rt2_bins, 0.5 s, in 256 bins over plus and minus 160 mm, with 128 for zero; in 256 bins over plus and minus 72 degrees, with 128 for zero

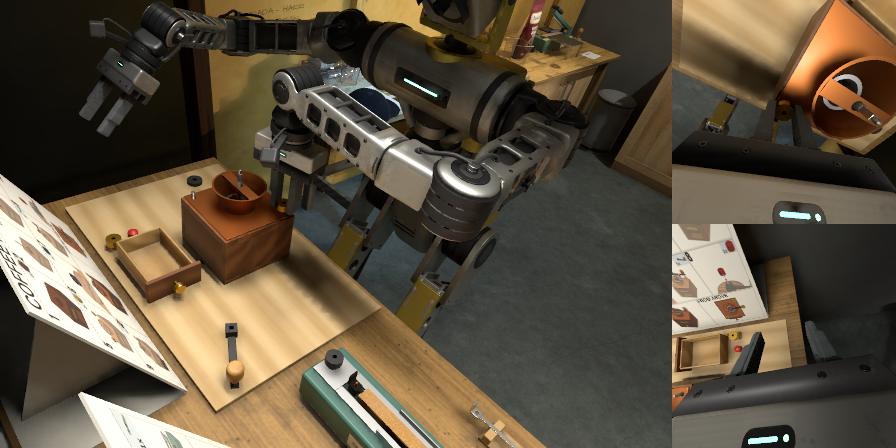R 522 -382 167, 67 0 -74, 0 -100 0, 58. L 360 -50 129, 0 0 -100, 22 -97 0, 23. Base. Camera 854 452 643, -63 -49 -61, -70 70 16

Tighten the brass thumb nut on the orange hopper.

0 128 128 128 128 128 128 120 128 128 128 128 127 22 255 128 128 128
